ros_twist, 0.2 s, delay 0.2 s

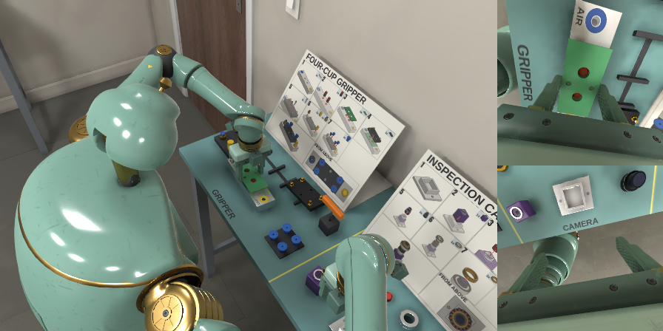R 375 -332 996, -1 0 -100, 0 -100 0, 110. L 470 191 854, 0 0 -100, 100 -6 0, 57. Base. Camera 30 -563 1828, 34 59 -73, 87 -50 0

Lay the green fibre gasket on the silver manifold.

right_twist: {linear: {x: 0.000, y: 0.000, z: 0.000}, angular: {x: 0.00, y: 0.00, z: 0.00}}
right_gripper: {position: 0.110}
left_twist: {linear: {x: 0.003, y: -0.001, z: -0.016}, angular: {x: 0.00, y: 0.00, z: 0.00}}
left_gripper: {position: 0.048}
cmd_vel: {linear: {x: 0.000, y: 0.000}, angular: {z: 0.00}}
